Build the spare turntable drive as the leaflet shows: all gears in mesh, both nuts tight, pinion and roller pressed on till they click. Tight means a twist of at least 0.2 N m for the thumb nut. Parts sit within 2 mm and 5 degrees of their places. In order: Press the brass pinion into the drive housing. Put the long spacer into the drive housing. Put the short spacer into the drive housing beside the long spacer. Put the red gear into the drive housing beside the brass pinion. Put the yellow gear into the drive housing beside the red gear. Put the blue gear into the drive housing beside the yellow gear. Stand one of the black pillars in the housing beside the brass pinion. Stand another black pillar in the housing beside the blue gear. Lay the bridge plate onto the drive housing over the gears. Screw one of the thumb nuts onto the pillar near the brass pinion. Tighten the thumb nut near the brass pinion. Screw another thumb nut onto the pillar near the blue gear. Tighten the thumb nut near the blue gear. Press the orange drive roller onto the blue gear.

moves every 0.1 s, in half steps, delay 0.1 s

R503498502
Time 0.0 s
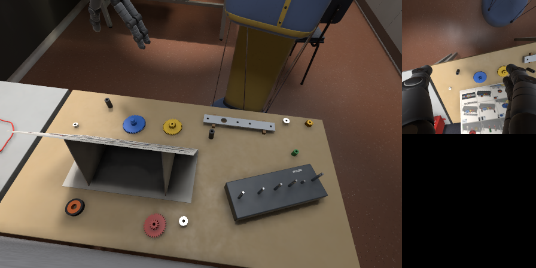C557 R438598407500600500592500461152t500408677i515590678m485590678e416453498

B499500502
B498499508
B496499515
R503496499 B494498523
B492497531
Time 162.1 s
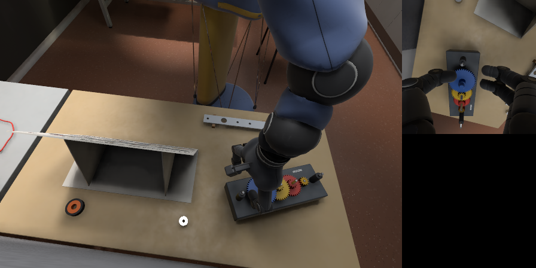C557 R536630302499600504479496598046t500465659i515533660m485533660e487469370

R511502592500512500500
R514502591500514500500
R511504592500514500500
R511506592500512500500
R508508593500512500500e482498511
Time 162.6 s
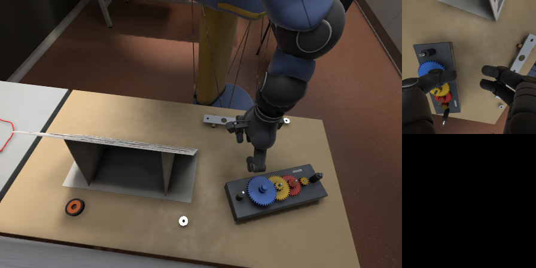C557 R540632328499600502493498600046t500465659i515533660m485533660e481466376

R509510591500512500500e486500508
R509514591500512500500e486506504
R510520589500512500500e485512498
R510522589498512499500e490518494
R511526588498514499500e490522489
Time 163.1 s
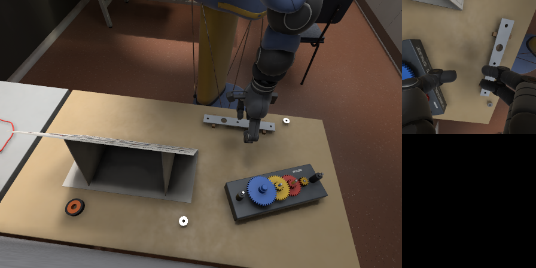C557 R543637352500600500504500600046t500465659i515533660m485533660e478466377

R512530583501512498500e494530483
R506542569501508498500
R503552550500504500500
R503554530
R502548513
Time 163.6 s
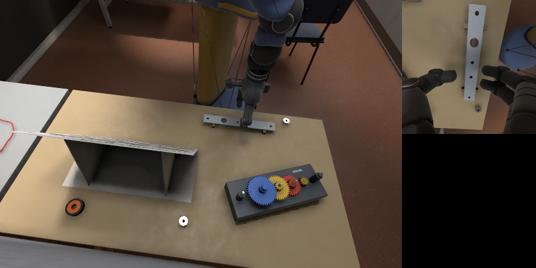C557 R544650368500600500511500599046t500465659i515533660m485533660e476478370

R501536505
R500526504
R500512504
hold
R501496503
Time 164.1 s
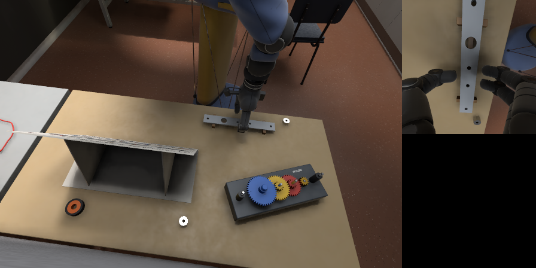C557 R544656368500600500511500599046t500465659i515533660m485533660e476485367

hold
hold
R502502501
R502506501
R502508501
R501508503
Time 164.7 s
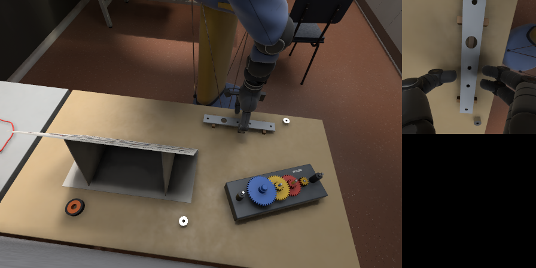C557 R545657368500600500511500599046t500465659i515533660m485533660e475487366

R501508503
R502506504
R503506502
R503508502
R501508503
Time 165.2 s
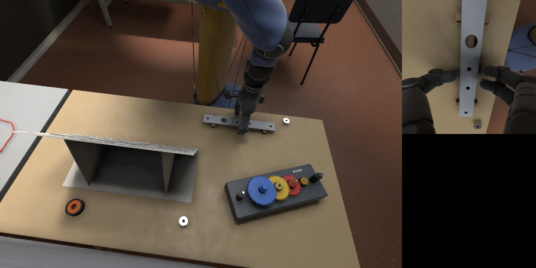C557 R545660368500600500511500599046t500465659i515533660m485533660e475491365

R499508502
R499506502
R501506503
R501506503
R498508503
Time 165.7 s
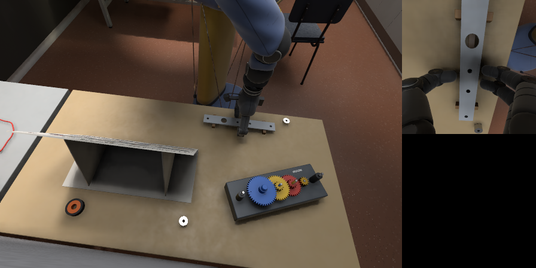C557 R545663368500600500511500599046t500465659i515533660m485533660e475494364

R500506504
R501504503
hold
R501500503
hold
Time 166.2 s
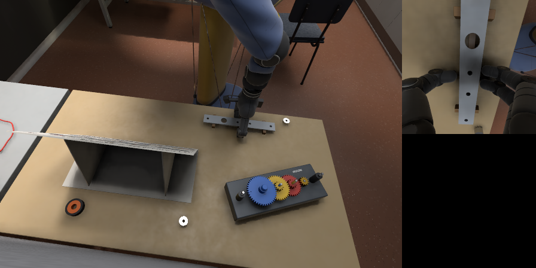C557 R545665368500600500511500599046t500465659i515533660m485533660e474496363

hold
hold
R498498503t500504500i500495500m500495500
hold
R498496503t500503500i500495500m500495500
Rt500505500i500495500m500495500
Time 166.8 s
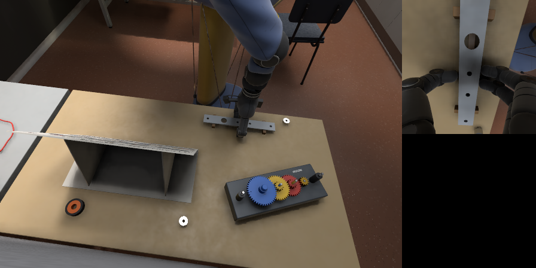C557 R545665368500600500511500599038t500468659i515529660m485529660e474496363

Ri500494500m500495500
Rt500501500i500499500m500499500
Rt500502498i500497498m500498498
Rt500506497i500494497m500495498
Rt500509496i500492496m500492497
hold
